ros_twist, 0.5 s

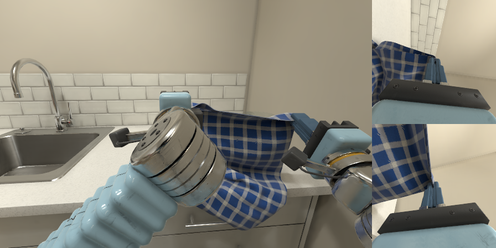R 261 413 1105, 11 95 31, -4 -30 95, 3. L -15 462 1129, 0 100 3, 0 -3 100, 3. Camera -21 94 1200, 9 95 -29, 100 -9 0

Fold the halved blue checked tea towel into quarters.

right_twist: {linear: {x: -0.039, y: -0.053, z: 0.161}, angular: {x: 0.35, y: -0.04, z: -0.04}}
right_gripper: {position: 0.000}
left_twist: {linear: {x: -0.026, y: 0.003, z: 0.163}, angular: {x: 0.29, y: 0.01, z: 0.00}}
left_gripper: {position: 0.000}
